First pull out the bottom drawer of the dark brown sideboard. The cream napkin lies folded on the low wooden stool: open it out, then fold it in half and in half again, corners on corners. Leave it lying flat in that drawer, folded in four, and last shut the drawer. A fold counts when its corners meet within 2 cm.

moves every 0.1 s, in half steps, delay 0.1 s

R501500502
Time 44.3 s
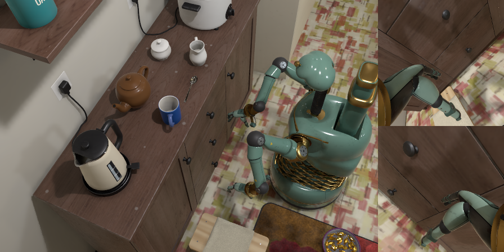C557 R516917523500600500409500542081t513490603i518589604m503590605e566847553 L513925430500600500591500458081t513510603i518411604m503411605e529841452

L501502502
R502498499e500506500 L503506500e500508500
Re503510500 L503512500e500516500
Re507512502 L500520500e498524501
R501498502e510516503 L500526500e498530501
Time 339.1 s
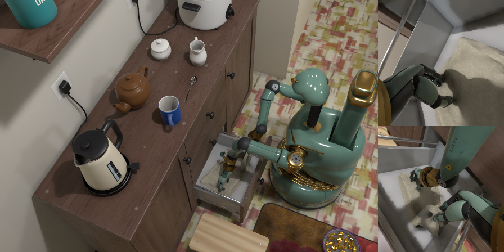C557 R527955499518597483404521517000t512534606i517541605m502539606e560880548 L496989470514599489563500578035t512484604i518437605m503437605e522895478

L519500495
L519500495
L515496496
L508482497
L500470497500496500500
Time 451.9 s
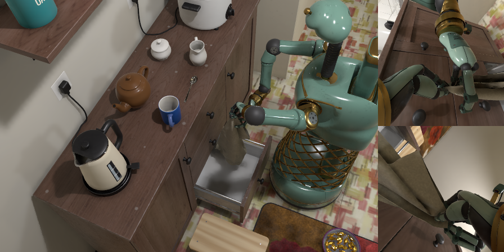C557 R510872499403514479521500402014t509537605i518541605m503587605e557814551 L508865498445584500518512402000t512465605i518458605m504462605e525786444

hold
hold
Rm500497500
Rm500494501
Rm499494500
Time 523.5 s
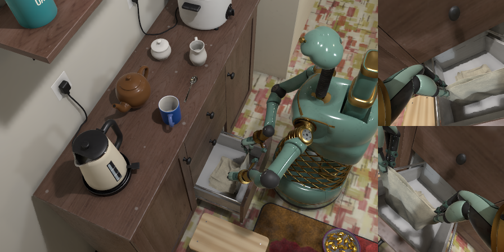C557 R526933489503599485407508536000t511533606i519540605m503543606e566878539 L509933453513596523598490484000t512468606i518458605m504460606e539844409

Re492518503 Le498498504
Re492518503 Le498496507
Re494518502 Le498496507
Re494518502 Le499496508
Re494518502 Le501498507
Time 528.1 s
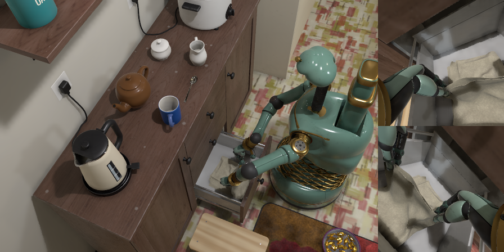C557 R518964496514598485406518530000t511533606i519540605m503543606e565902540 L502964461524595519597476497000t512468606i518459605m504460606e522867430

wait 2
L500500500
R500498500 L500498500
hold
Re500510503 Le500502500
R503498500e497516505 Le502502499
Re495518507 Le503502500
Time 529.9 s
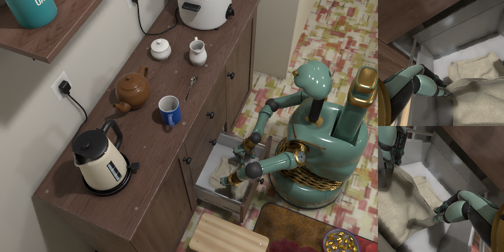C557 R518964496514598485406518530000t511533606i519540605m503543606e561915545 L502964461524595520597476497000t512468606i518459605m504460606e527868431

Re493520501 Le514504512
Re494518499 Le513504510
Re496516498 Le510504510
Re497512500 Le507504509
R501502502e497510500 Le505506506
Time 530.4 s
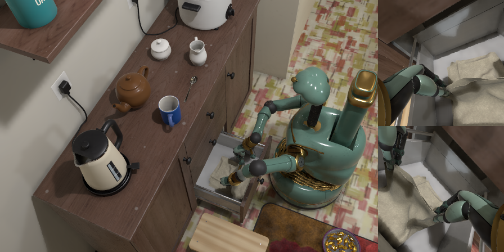C557 R518964496514598485406518530000t511533606i519540605m503543606e560920546 L502964461524595519597476497000t512468606i518459605m504460606e531868434

Re499508498
hold
hold
hold
hold
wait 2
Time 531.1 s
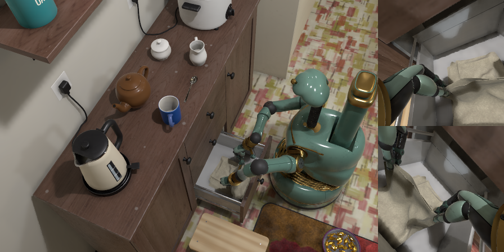C557 R518964496514598485406518530000t511533606i519540605m503543606e560922546 L502964461524595519597476497000t512468606i518459605m504460606e532868434

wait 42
R500500500 L500502500498500501500
R495506504501498502500 L495506504498498504500
R489512506504498505500 L491512507498494504500
R483520508505498506500 L483520511497492505500
R480524510505496506500 L477526513496490508500
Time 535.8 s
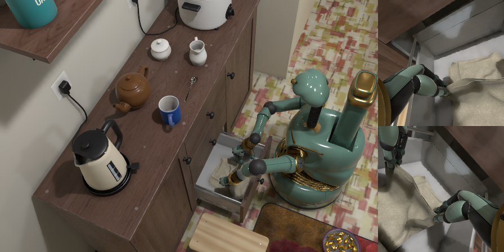C557 R516966497512598487406515530000t511533606i519540605m503543606e560922546 L500966462522596519598478500000t512468606i518459605m504460606e531870435

R479526512506494508500 L476526514497488510500
R477526513506496508500 L478526515497488510500
R479528512506496508500 L478528515496488508500
R479528512505494509500 L477528513495486507500
R479528512505494509500 L477528513494486505500
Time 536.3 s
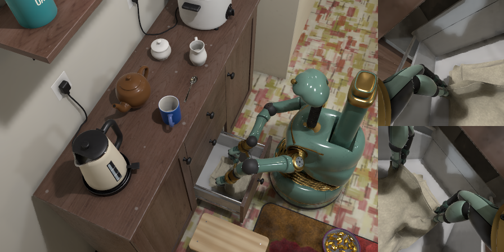C557 R510974500506600493404508526000t511533606i519540605m503543606e560923545 L493974466513598517598485511000t512468606i518459605m504460606e524878440

R481528512506494508500 L480528513494486505500
R486524508505494506500 L483526511494486505500
R488518507505496506500 L486520508495488504500
R492512506 L492514506497492502500
R495508504502498503500 L497508505498496501500
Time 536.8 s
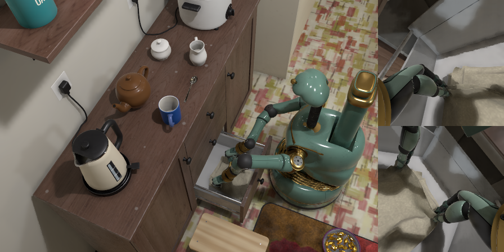C557 R505980503500600498402501521000t511533606i519540605m503543606e561925544 L488981469508599513596489524000t512468606i518459605m504460606e519885450

R498504501
L500500500
hold
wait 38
L498504501498500501500
L498508501
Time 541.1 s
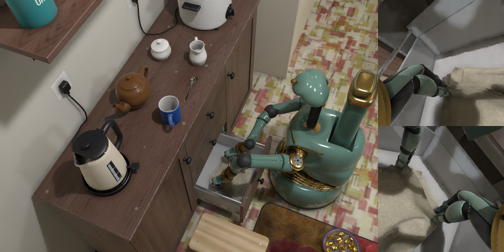C557 R505981503499600499402500521000t511533606i519540605m503543606e561926543 L487982469507599512596490525000t512468606i518459605m504460606e519886452

L498512501498502504500
L500514503498504504500
L498512504497504502500
L497510502
L498506501500502503500
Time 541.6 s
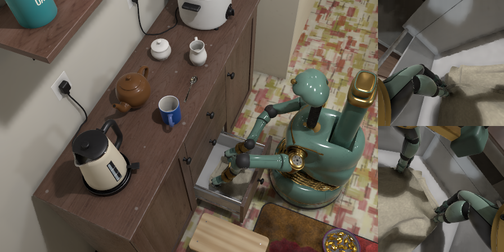C557 R505981503499600499402500521000t511533606i519540605m503543606e561926543 L487985470505599510597492523000t512468606i518459605m504460606e518889453

L501504502
hold
L500500500
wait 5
Lt502485495i499508497m500504498
Lt501495498i500498500m499495500
Lt501506498i500488500m499487500
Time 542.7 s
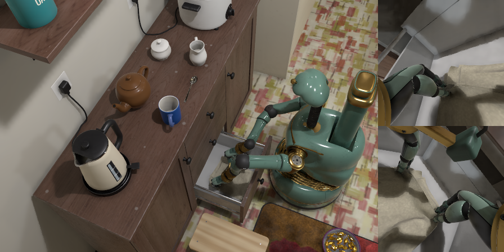C557 R505981503499600499402500521000t511533606i519540605m503543606e561926543 L486986470504599510597493522000t512468606i518459605m504460606e518891453

Lt501510498i500485500m500484499
Lt501512498i500489498m500489499
Lt500507500i500492500m500494500
hold
hold
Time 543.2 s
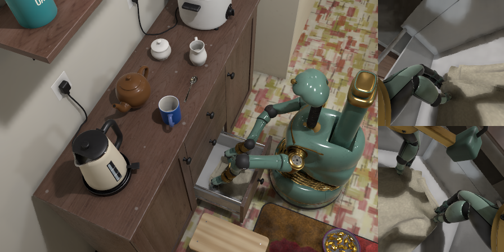C557 R505981503499600499402500521000t511533606i519540605m503543606e561926543 L486986470504599510597493522022t513479604i518444605m503444605e518891453

Lm500499500
hold
L500496500
L500490500
L500482500
L498474501
L497470502
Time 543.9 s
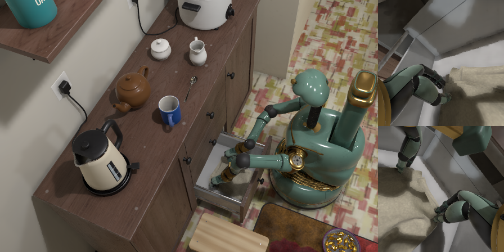C557 R505981503499600499402500521000t511533606i519540605m503543606e561926543 L486984470504599510597493522023t513479605i518443606m503443605e518889453

L497472502
L498482501
L500492500
hold
hold
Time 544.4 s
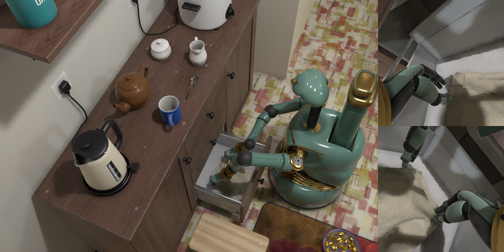C557 R505981503499600499402500521000t511533606i519540605m503543606e561926543 L485979470504599510597493522023t513479605i518443606m503443605e520884454

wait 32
L495500507496504498500
L487502513495510497500
L478502520496514495500
L471502525495518494500
L470504529492520493500
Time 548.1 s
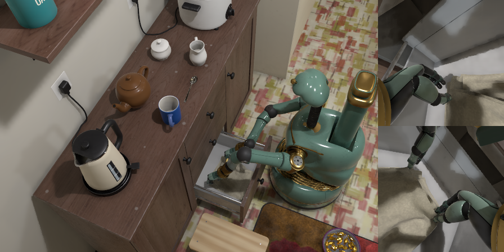C557 R505981503499600499402500521000t511533606i519540605m503543606e561926543 L482979473508599506598491515023t513479605i518443606m503443605e520884458

L471506528492520493500
L477516523496516495500
L484526515498510497500
L493528508
L500522503
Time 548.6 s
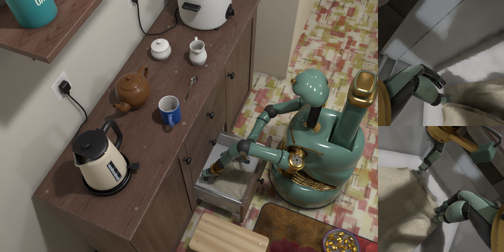C557 R505981503500600499402500521000t511533606i519540605m503543606e561926543 L476984479514599500599486501023t513479605i518443606m503443605e520890471

L500516500
L500510500
L502506499
hold
hold
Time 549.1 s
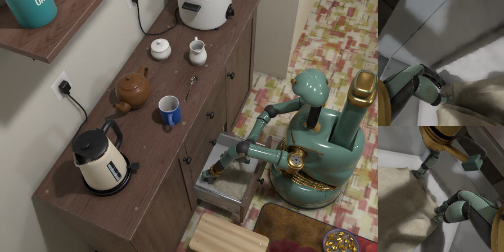C557 R505981503499600499402500521000t511533606i519540605m503543606e561926543 L476988479514599500599486502023t513479605i518443606m503443605e520894472

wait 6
Lt500497500i500503500m500503500
L504498499t500494500i500506500m500505500
Li500506500m500505500
L504500499t500495500i500506500m500505500
Lt500495500i500506500m500505500
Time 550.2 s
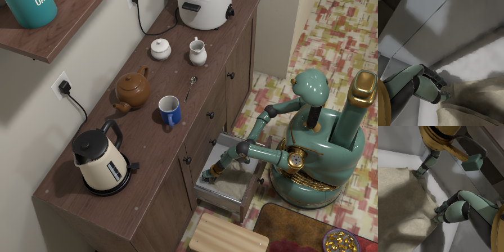C557 R505981503499600499402500521000t511533606i519540605m503543606e561926543 L476988479514599500599486501013t513473605i518449606m503448605e520894471

L503500500t500495500i500506500m500505500
Lt500495500i500507500m500505500
Lt500495500i500507499m500505500
Lt500495500i500507499m500505500
Lt500494500i500506498m500506500
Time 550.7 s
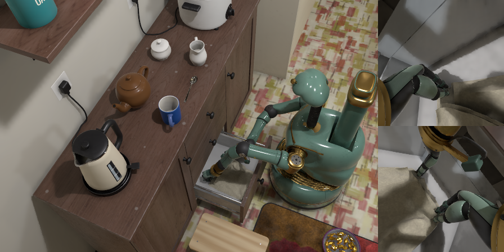C557 R505981503499600499402500521000t511533606i519540605m503543606e561926543 L476988479514599500599486501000t513467605i518457606m503455606e520894471

Lt500493499m500506499
Li499502499m500502499
Lt501490497i499506498m500502498
Lt501486495i498509497m501503498
Lt502486495m501504498
hold
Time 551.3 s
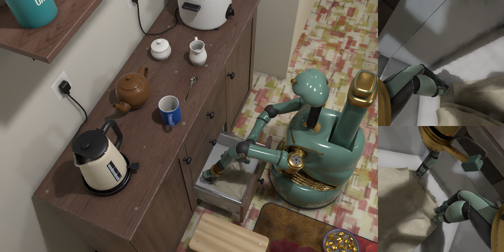C557 R505981503499600499402500521000t511533606i519540605m503543606e561926543 L476988479514599500599486501000t511465605i518457606m504459606e520894471

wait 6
L502494499
L499488496
L498486491
L499486486
L498490481
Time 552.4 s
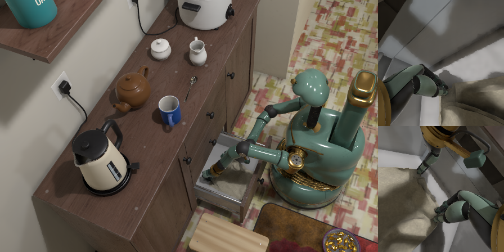C557 R505981503499600499402500521000t511533606i519540605m503543606e561926543 L476986478514599500599486501000t511464605i517457606m504458606e520892470

L498496481
L498498484
L499498488
hold
L500500497
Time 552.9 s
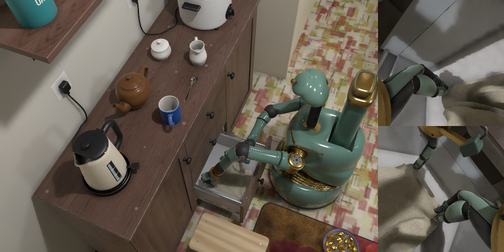C557 R505981503499600499402500521000t511533606i519540605m503543606e561926543 L475985474514599500599486501000t511464605i517457606m504458606e519891466

L502500499
hold
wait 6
L499500496
L498502494
L498504494
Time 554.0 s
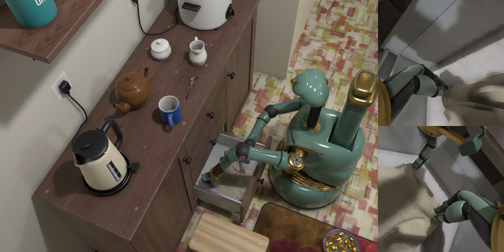C557 R505981503499600499402500521000t511533606i519540605m503543606e561926543 L475985473514599500599486501000t511464605i517457606m504458606e519891466

L498508494
L499510496
L500506497
L502502499
hold
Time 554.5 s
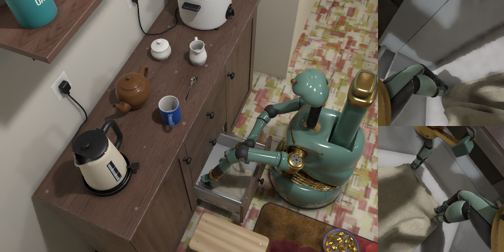C557 R505981503500600499402500521000t511533606i519540605m503543606e561926543 L474987472514599500599486501000t511464605i517457606m504458606e518893465

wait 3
L497500500t503487496
L494500499t502494498i500503499m499499499
L493498501t502506499i501492500m499490499
L493496501t502513499i500486500m500490499
L497488500t502514499i500486499m500487499
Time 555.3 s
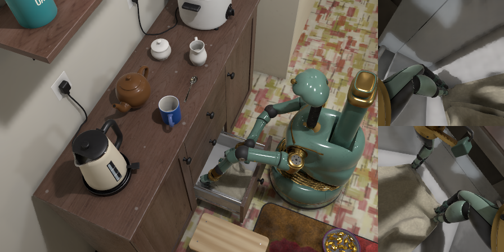C557 R505981503499600499402500521000t511533606i519540605m503543606e561926543 L473987472514599500599486502000t511465605i518457606m503455605e518894466

L502480499m500492501
L504472499t500504500i500497500
L508466497
L513468487502492503500
L519474482507486505500
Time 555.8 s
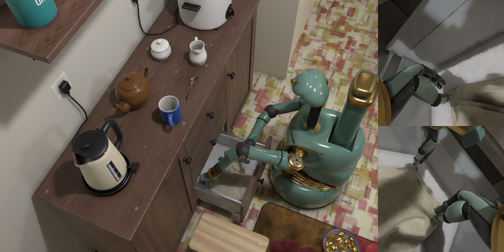C557 R505981503499600499402500521000t511533606i519540605m503543606e561926543 L473981472514599500599486501023t513478604i518443605m503443606e519889466

L520480484507486505500
L517486486505488503500
L511492491502492503500
hold
hold
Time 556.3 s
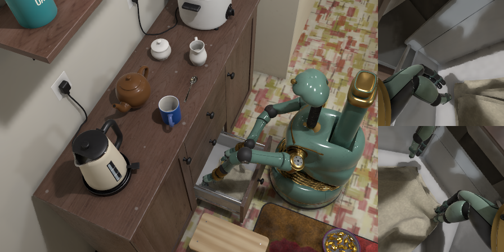C557 R505981503499600499402500521000t511533606i519540605m503543606e561926543 L477977469509599506599490512022t513478604i517444605m503443606e520883457

hold
hold
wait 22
L501504504499504498500t500498500i500502500m500503500
L500510510498506497500t500495500i500505500m500506500
L499514511496508498500i500505500
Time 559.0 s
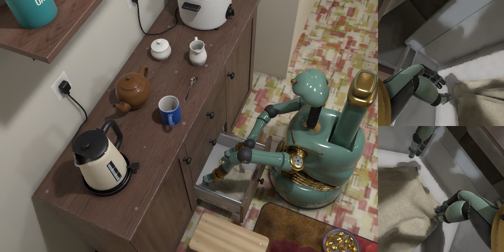C557 R505981503499600499402500521000t511533606i519540605m503543606e561926543 L477977469510599506599489511022t513478604i517444605m503444606e520883458

L498514514496508498500t500496500i500505500m500506499
L497514515498508497500t500496500i500505500
L498514514498508497500t500496500m500503500
L499514511496508498500t500499500m500501500
L496516508497506500500t501491497i500507498m500504499
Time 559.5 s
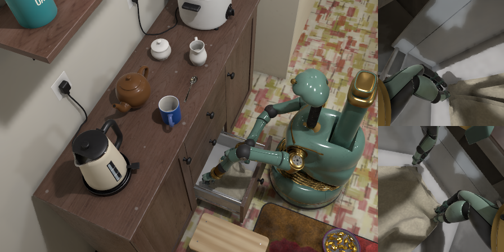C557 R505981503499600499402500521000t511533606i519540605m503543606e561926543 L476981472513599502599487504007t513471604i517451606m503451605e519887464

L494518505t500498499i500502499m500501499
L494518502t500493498i500505498m500503499
L493518501t499502502i500497501m500499501
L490514500t500499500i500501500m500501500
L492510499t500503501i500497501m500498501
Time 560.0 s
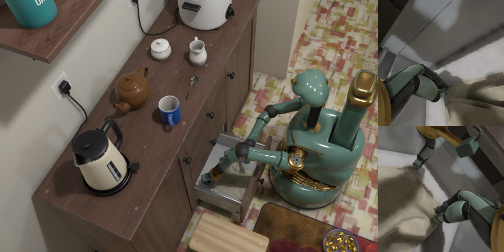C557 R505981503499600499402500521000t511533606i519540605m503543606e561926543 L474986473514599500599486502000t513466603i518456604m503454604e518893466

L494508499
L497506500
L499504498
hold
L500500500
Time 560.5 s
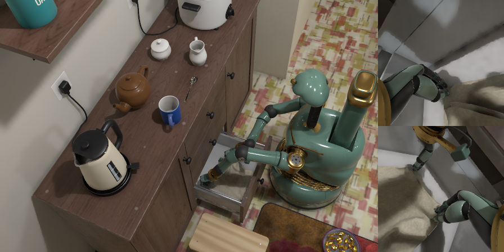C557 R505981503499600499402500521000t511533606i519540605m503543606e561926543 L473989473514599500599486502004t513469604i518453605m503452605e518896467

hold
hold
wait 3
L502502499
L502504499
hold
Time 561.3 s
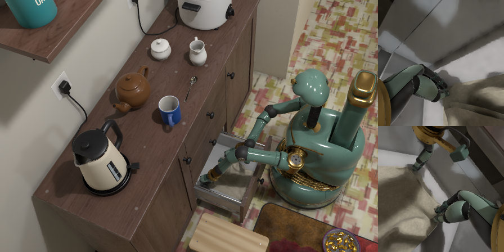C557 R505981503499600499402500521000t511533606i519540605m503543606e561926543 L472989473513599500599487502003t513469604i518453605m503452605e518896467

hold
Li500498501
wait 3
Li500497501
hold
Li501496501
hold
hold
L503496500
L504488499i500496501
L506474498500498500500
L508464494501494502500i500501500
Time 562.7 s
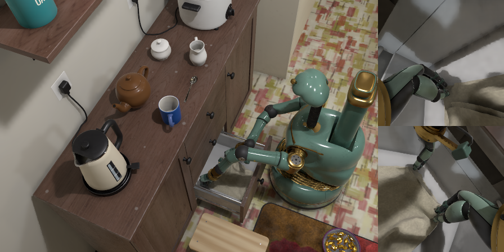C557 R505981503500600499402500521000t511533606i519540605m503543606e561926543 L473988473514599500599486502005t513469604i518450606m503452605e518895467

L514464489502486503500i500502499
L522470483505478503500e502468468
L522476483507478505500e501476463
L519482488505484503500e503482475
L511490494501492502500e501494492
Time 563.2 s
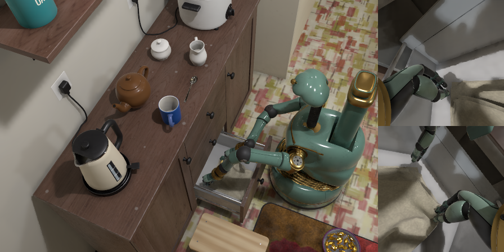C557 R505981503499600499402500521000t511533606i519540605m503543606e561926543 L477979470509599506598490516004t513469604i518452605m503452605e519886460

hold
hold
L502500499500500500500
hold
hold
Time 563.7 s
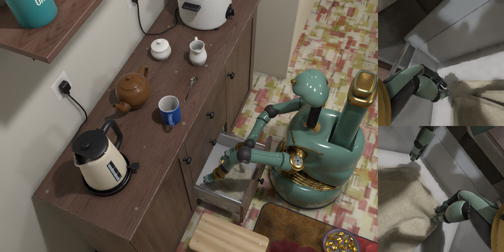C557 R505981503499600499402500521000t511533606i519540605m503543606e561926544 L477979469509599507598490519004t513469604i518452605m503452605e520885459

L505498506500508500500t500504500i500496500m500496500
L511498514499516498500t500513500i500488500m500488500
L516500520496524498500m500488500
L518502526496530498500
L519500531496534495500
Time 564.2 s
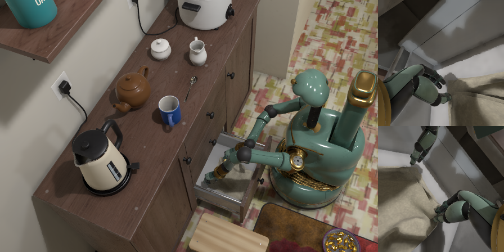C557 R505981503499600499402500521000t511533606i519540605m503543606e561926544 L480979473511599503599489505026t513480604i518442605m503441605e520884458

L521500530496536495500
L521502530498536497500
L519504528498532497500
L515514522498522497500
L511524514499514498500
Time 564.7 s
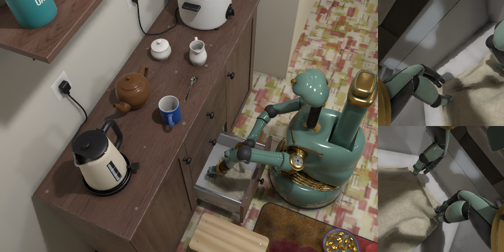C557 R505981503499600499402500521000t511533606i519540605m503543606e561926544 L485980480514599496596485475030t513482604i518440605m503440605e520884459

L511530504
L513528494
L514518492
L515506490
L514500492
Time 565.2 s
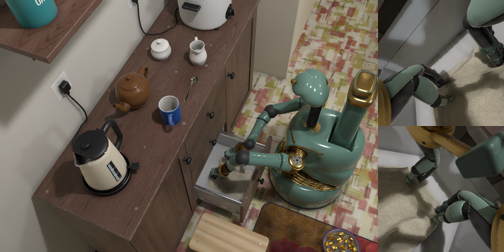C557 R505981503499600499402500521000t511533606i519540605m503543606e561926544 L488986480515599495594485471030t513482604i518440605m503440605e518890458

L509500493
hold
hold
hold
L495498504500498500500
L491498507503496500500
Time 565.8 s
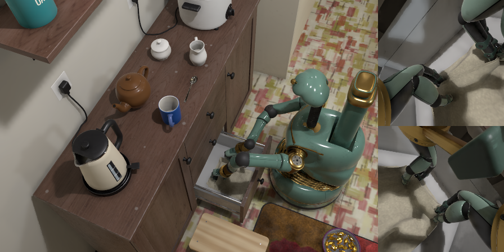C557 R505981503499600499402500521000t511533606i519540605m503543606e561926544 L490987479515599496594485471030t513482604i518440605m503440605e518890455

L491498512504494499500
L496498514504494499500
L504498515
L513500513
L518500504
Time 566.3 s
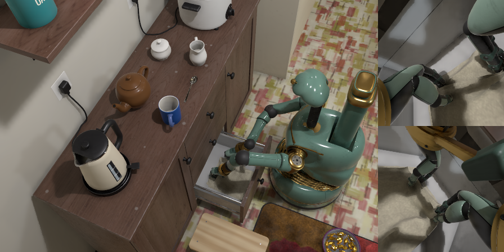C557 R505981503499600499402500521000t511533606i519540605m503543606e561926544 L488986482516599499595485474030t513482604i518440605m503440605e518890458

L520500497
L518498494
L513498494
L509500495
L505500496
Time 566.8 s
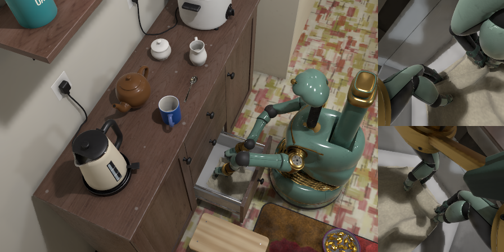C557 R505981503499600499402500521000t511533606i519540605m503543606e561926543 L493986482515599499595485474030t513482604i518440605m503440605e518889456

L503500498
hold
hold
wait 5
L499498496
L497498492500498500500
